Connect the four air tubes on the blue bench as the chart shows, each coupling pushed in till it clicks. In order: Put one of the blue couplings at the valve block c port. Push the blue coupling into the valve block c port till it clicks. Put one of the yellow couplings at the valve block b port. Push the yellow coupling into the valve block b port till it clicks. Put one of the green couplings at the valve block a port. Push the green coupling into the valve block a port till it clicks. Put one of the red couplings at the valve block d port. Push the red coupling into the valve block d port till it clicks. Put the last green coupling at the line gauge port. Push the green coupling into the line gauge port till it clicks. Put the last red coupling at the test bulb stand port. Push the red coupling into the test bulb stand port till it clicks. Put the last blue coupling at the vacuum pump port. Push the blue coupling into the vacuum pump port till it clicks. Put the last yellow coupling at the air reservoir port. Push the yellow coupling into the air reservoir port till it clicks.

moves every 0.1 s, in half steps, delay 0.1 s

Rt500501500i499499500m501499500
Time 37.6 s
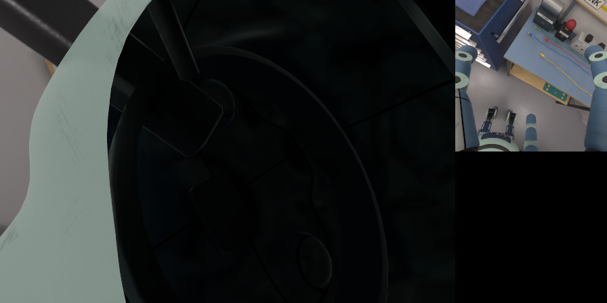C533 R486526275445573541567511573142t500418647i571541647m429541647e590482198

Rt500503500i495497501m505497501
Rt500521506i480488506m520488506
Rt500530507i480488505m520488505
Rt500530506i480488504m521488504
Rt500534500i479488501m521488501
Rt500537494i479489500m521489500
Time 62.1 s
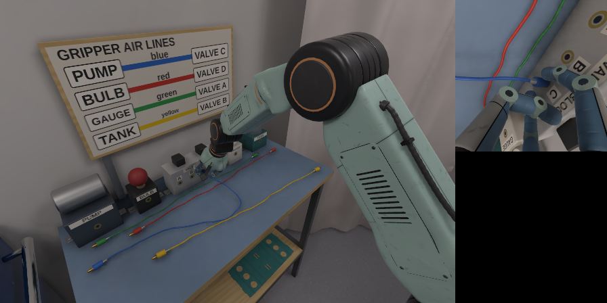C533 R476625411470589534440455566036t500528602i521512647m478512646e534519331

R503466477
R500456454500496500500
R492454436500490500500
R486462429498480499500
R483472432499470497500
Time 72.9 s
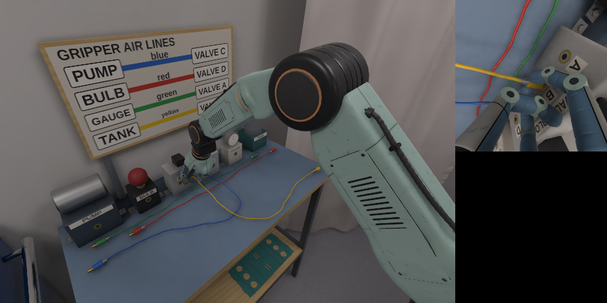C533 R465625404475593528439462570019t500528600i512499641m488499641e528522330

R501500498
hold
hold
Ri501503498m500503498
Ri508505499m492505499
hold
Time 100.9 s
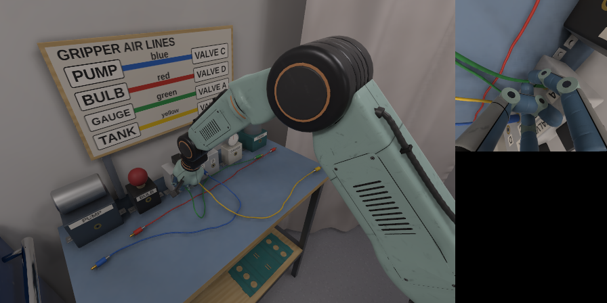C533 R457625394470589534440455566015t500528600i509499646m492499646e526519324

hold
Rt500500502i505504500m495504500
Ri508505500m492505500
Ri508505500m492505500
Ri508505499m492505499
Rt500500498i509508500m491508500
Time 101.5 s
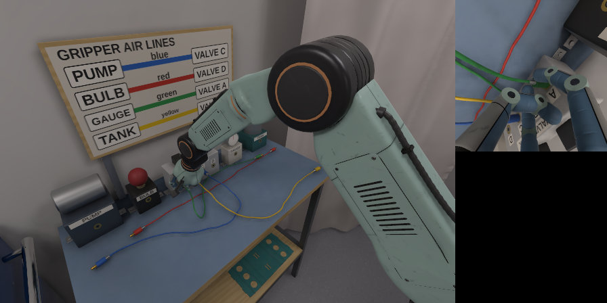C533 R457625394470589534440455566024t500528603i516504645m485503645e527519324

Ri506507501m494508501
Ri503506502
hold
Ri499501501m500501501
Rt500500501
Rt500500502i499500500
hold
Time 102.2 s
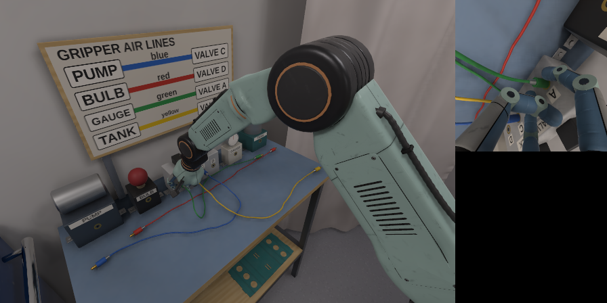C533 R457625394470589534440455566036t500528602i522512647m478512647e527519324

hold
R511482500
R524466504
R546456519m500501500
R563456537
R576462551
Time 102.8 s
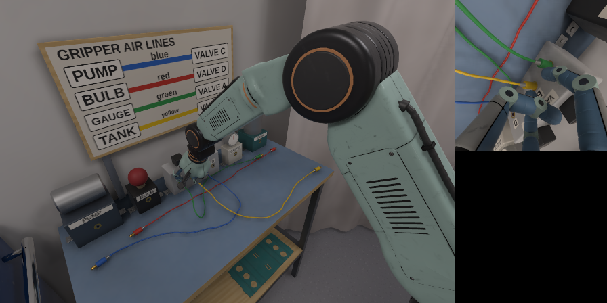C533 R464618397470589534441455566036t500528602i521512647m478512647e531515323

R581468560
R583474565
R583480567499500497500
R584484570
R583488571
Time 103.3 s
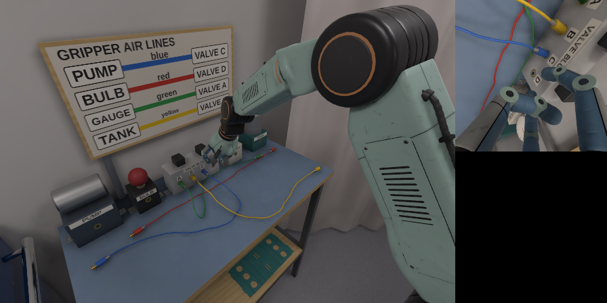C533 R486610413470590533440456566036t500528602i521512647m478513647e541512326

R583492571499500497500
R581492571497500497500
R581494571
R581498571
R580502572499502497500
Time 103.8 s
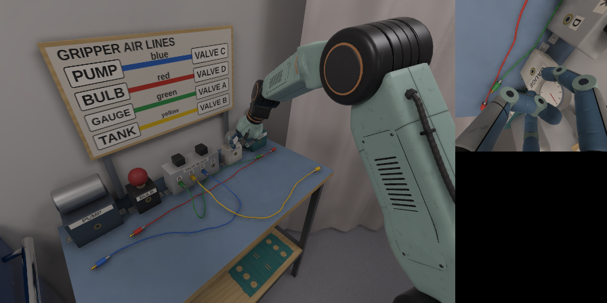C533 R509608433472591531439458567036t500528603i521512647m478513647e547515336

R580504572
R578506572
R578510572498500499500
R577514571
R576520568
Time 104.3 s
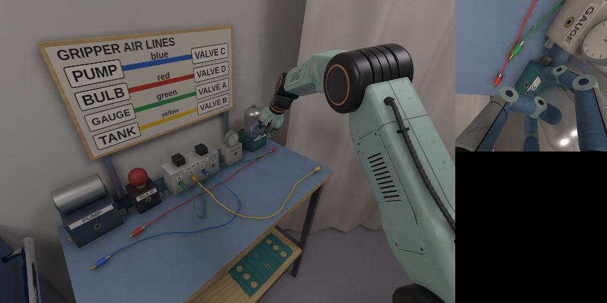C533 R531610452473592529439460568036t500528603i521512647m478513647e555525350

R563526557
R550532547
R533532531
R517530516
R506518507
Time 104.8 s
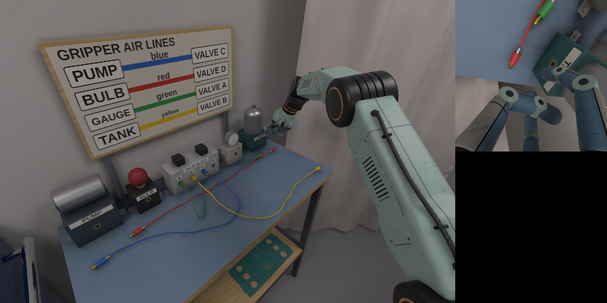C533 R545617465473592529439460568036t500528602i521512647m478513647e563539362

hold
hold
hold
R503520499501500498500
R503542499
R503552499
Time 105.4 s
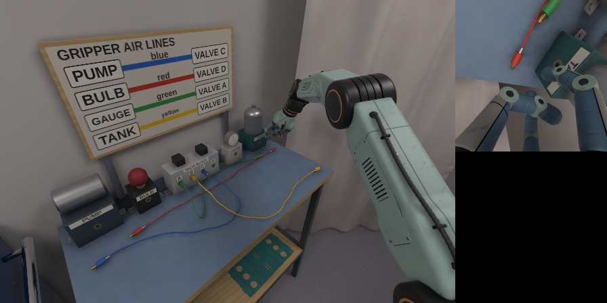C533 R545620465473592530439460568036t500528602i521512647m478513647e563540363

R502550501
R500542500
R500536500
R501528498
R501518498
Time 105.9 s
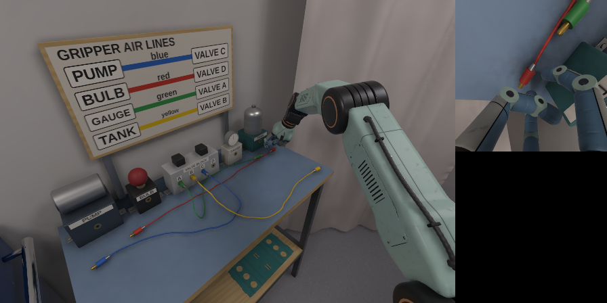C533 R546632465474592530439460568036t500528603i521512647m478513647e563545365

R508508490
R517502481
R525500471
R529500467
R528498470
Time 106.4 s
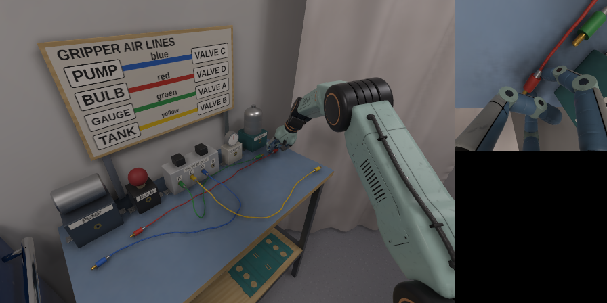C533 R549635461474592530439460568036t500528602i521512647m478513647e564542364

R526500474
R519500480
R512496486
R503476493500502500500
R494460500500504500500
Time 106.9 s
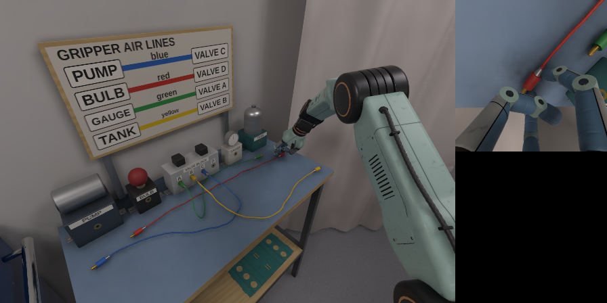C533 R555634455474592530439460568036t500528602i521512647m478513647e566536360

R491464501500516500500
R493480501498530499500
R494492500498536499500
R494496498500538500500
R496496498500538500500
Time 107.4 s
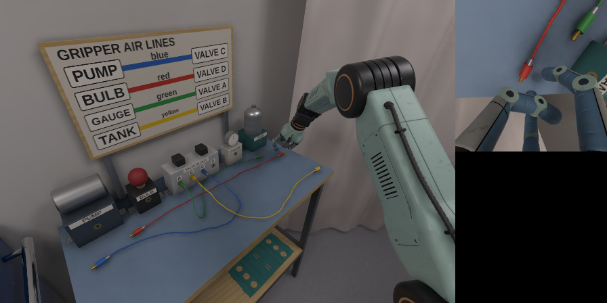C533 R554627455480592534453460579036t500528602i521512647m478513647e563531356

R498494499501538498500
R496496500501538498500
R496496498500538500500
R496494498500538500500
R496494500500538500500
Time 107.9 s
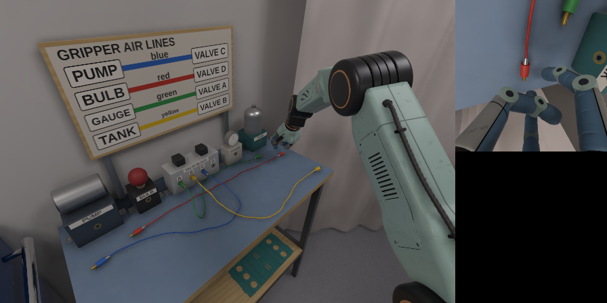C533 R553626455493592540484460590036t500528603i521512647m478513647e559528353

R496496500500540500500
R496496500500540500500
R498496499501538498500
R496496498501538498500
R496496500500538500500
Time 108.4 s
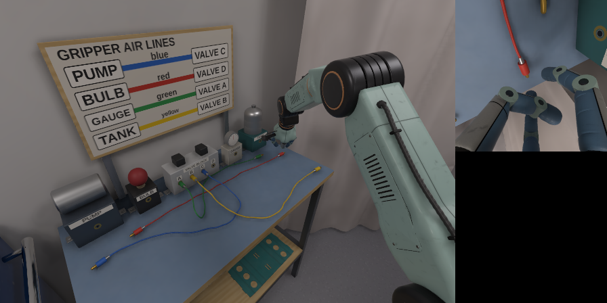C533 R552625455507591540516459590036t500528602i521512647m478513647e555529353

R496496500500538500500
R496496500500538500500
R496496498498538499500
R497496501498538499500
R496496500501538498500
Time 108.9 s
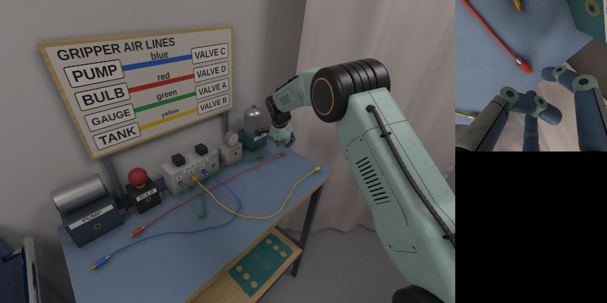C533 R552624455521592534547460579036t500528602i521512647m478513647e551532354

R496498500501536498500
R496496500500536500500
R496496500500534500500
R494496500500528500500
R494498498500522500500
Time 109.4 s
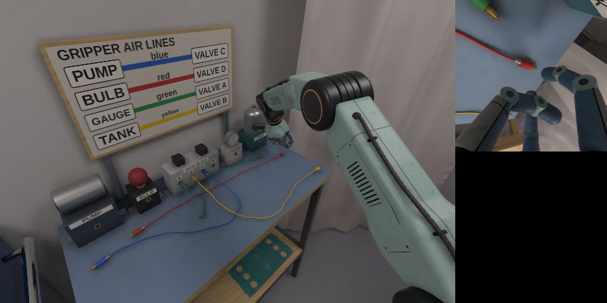C533 R551623454531592525571460558036t500528603i521512647m478513647e549538358

R494498498500516500500
R496498498500508500500
hold
hold
hold
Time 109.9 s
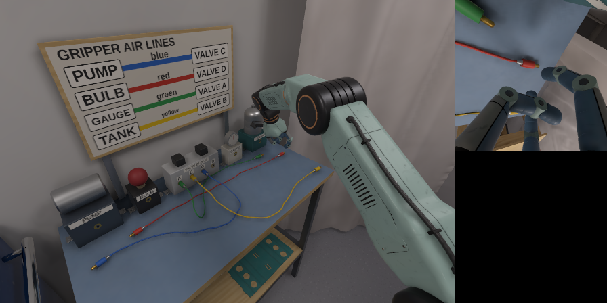C533 R550622454534592521578460549036t500528602i521512647m478513647e547541359

R498516499500494500500
R499532497500488500500
R499540497500486500500
R501536498500488500500
R501532498
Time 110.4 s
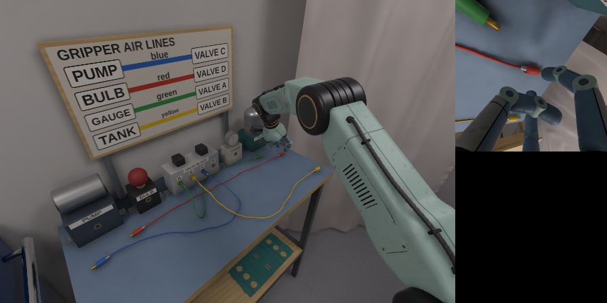C533 R550628454533592524574460554036t500528602i521512647m478513647e547541359

R500526500
R500520500
R500514500
R500508500
hold
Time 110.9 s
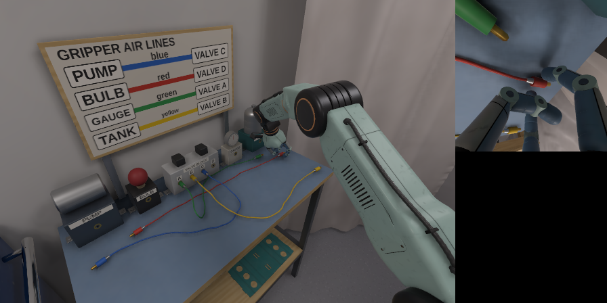C533 R550634454532592525572460556036t500528602i521512647m478513647e547543360

hold
hold
Ri491495500m508495500
Ri484491493m515491494
Ri483490491m517490491
Ri483490490m517490490
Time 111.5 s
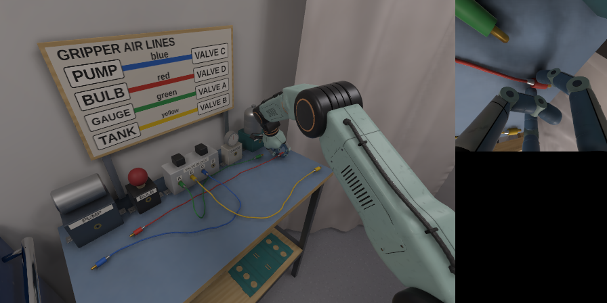C533 R550634454532592525572460556023t500528603i512506644m486507645e547543360

Ri483493489m517492489
Ri481496489m519496489
Rm520498489
Rt500500499
Rt500500498
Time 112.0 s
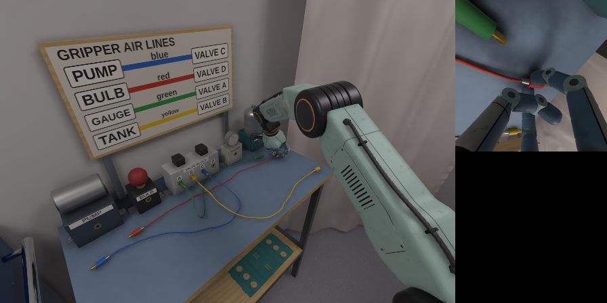C533 R550634454532592525572460556019t500528603i511501642m488502642e547543360

hold
hold
hold
R502484494
R503464488
R497442475500496500500
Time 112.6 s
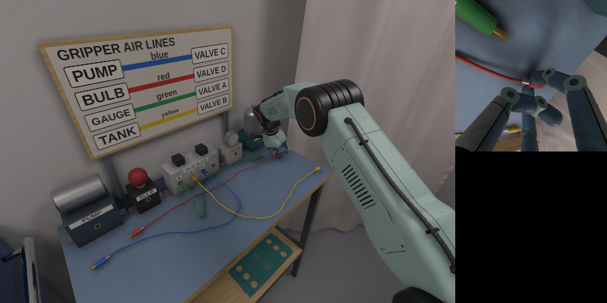C533 R550632453532592525572460556019t500528601i511501642m488502642e547542360

R491430464500490500500
R484432456500480500500
R475444455498470499500
R474458459498464499500
R475470466500464500500
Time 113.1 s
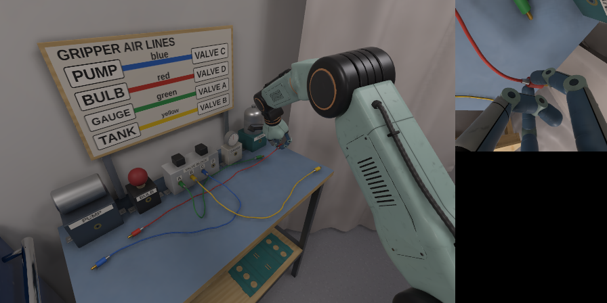C533 R546616443527591530561459568019t500528601i511501642m488502642e548526348

R476476470499462502500
R476480470497464501500
R475482472498464499500
R473484471500464500500
R471484471499464502500
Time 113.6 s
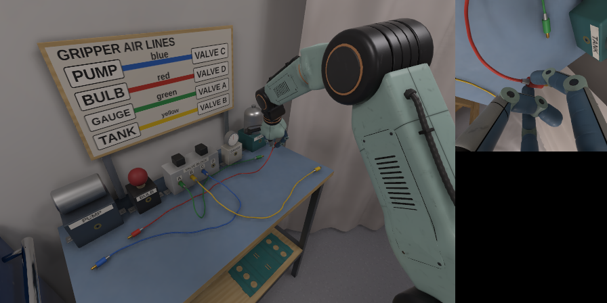C533 R538610435516591538534459585019t500528601i511501642m488502642e549516337

R471486471499464502500
R470488472500464500500
R470490474500464500500
R468490474497464501500
R468490474497464501500
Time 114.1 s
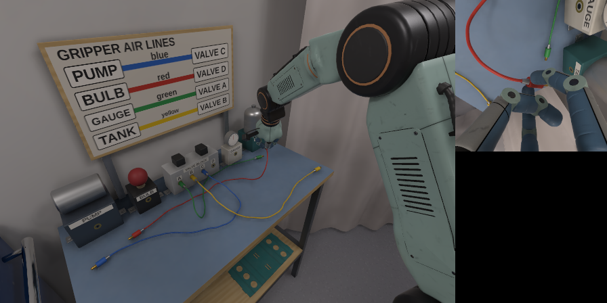C533 R530607427502591541503459591019t500528601i511501642m488502642e550510328

R468492474499462502500
R467494475499462502500
R466496477500462500500
R466496477500464500500
R464496478499464502500
